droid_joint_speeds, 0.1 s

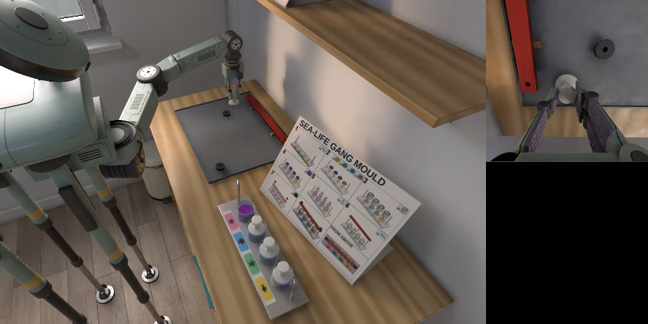R joints -67 99 84 61 85 100 94, 749 377 64, 0 0 -100, -100 -1 0, 29. Torso joints 616. Base. Camera 308 -755 853, 27 64 -72, 92 -40 -1

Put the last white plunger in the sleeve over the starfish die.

[0.00, 0.06, -0.04, 0.01, -0.04, 0.06, -0.03, 0.81, 0.001, 0.000, 0.000, 0.00]
